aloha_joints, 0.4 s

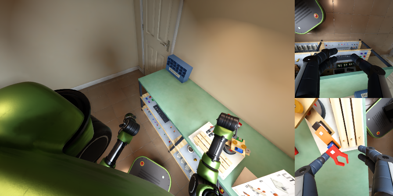R joints 0 7 118 -23 -91 -149, 522 -267 972, 1 0 -100, -78 62 -1, 70, tips 0 -44 145, 12 43 147, -12 43 146. L joints -4 -35 140 -40 -71 -115, 333 280 921, 25 6 -97, 55 81 19, 32, tips 0 26 145, 12 -24 146, -12 -24 146. Torso joints 657. Base. Camera 98 35 1655, 54 28 -79, 46 -89 0
[-0.075, -0.609, 2.446, -0.698, -1.243, -2.014, 0.25, 0.000, 0.026, 0.145, 0.012, -0.024, 0.146, -0.012, -0.024, 0.146, 0.005, 0.116, 2.063, -0.409, -1.586, -2.605, 0.56, 0.000, -0.044, 0.145, 0.012, 0.043, 0.147, -0.012, 0.043, 0.146, 0.657, 0.000, 0.000, 0.000]

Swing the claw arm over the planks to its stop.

[-0.075, -0.609, 2.446, -0.698, -1.243, -2.013, 0.25, 0.000, 0.026, 0.145, 0.012, -0.024, 0.146, -0.012, -0.023, 0.146, -0.022, -0.013, 2.218, -0.462, -1.651, -2.541, 0.55, 0.000, -0.044, 0.145, 0.012, 0.043, 0.147, -0.012, 0.043, 0.147, 0.657, 0.000, 0.000, 0.000]
